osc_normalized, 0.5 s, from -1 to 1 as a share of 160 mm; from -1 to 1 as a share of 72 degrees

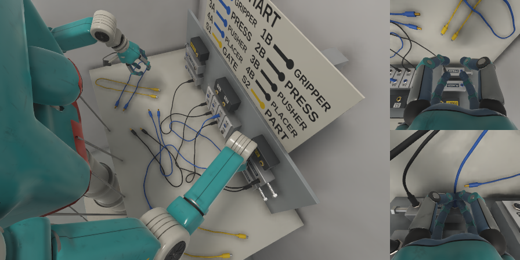R 512 -207 75, 20 0 -98, 69 71 14, 7, tips 0 -7 121, 7 0 122, 0 13 123, -13 0 124. L 333 280 162, 43 -1 -90, -64 70 -31, 31, tips 0 22 123, 22 0 123, 0 -22 123, -22 0 123. Base. Camera 237 -331 764, 26 40 -88, 91 -40 9

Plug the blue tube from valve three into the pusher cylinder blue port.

[-0.071, 0.003, 0.125, 0.000, 0.000, -0.007, 0.54, 0.000, -0.096, 0.030, 0.123, 0.000, 0.043, 0.000, 0.120, 0.044, -0.114, 0.000, 0.045, -0.002, 0.000, 0.001, 0.000, 0.000, 0.000, 0.50, 0.000, 0.000, 0.000, 0.000, 0.000, 0.000, 0.000, 0.000, 0.000, 0.000, 0.000, 0.000, 0.000, 0.000, 0.000]
